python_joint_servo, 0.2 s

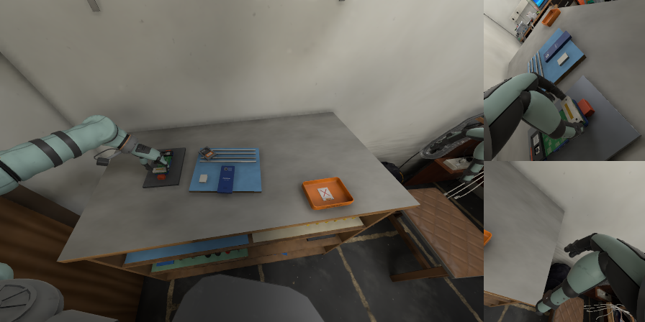R joints 56 113 -47 114 -102 58 -167, 460 -428 217, 0 0 -100, 100 0 0, 81, tips 13 -10 103, 18 89 104, 3 90 105. L joints 44 83 -47 88 145 -75 -53, 467 379 46, 0 0 -100, -24 97 0, 29, tips 13 -11 104, 13 -67 105, 5 -38 53. Torso joints 238. Base. Head 8 41. Camera 144 13 510, 65 11 -75, 15 -99 -2
right.servo_j([0.980, 1.971, -0.826, 1.996, -1.786, 1.009, -2.915])
right.gripper.move(0.081)
right.move_thumb(0.013, -0.010, 0.103)
right.move_index(0.018, 0.089, 0.104)
right.move_middle(0.003, 0.090, 0.105)
left.servo_j([0.776, 1.445, -0.815, 1.528, 2.522, -1.307, -0.921])
left.gripper.move(0.029)
left.move_thumb(0.013, -0.011, 0.104)
left.move_index(0.013, -0.067, 0.105)
left.move_middle(0.005, -0.038, 0.053)
torso.move(0.238)
base.move(0.000, 0.000, 0.000)
head.move(0.148, 0.718)

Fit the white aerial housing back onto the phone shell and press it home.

right.servo_j([0.979, 1.973, -0.827, 1.997, -1.785, 1.008, -2.914])
left.servo_j([0.777, 1.445, -0.815, 1.530, 2.519, -1.306, -0.919])
left.gripper.move(0.014)
left.move_thumb(0.014, -0.020, 0.103)
left.move_index(0.013, -0.058, 0.104)
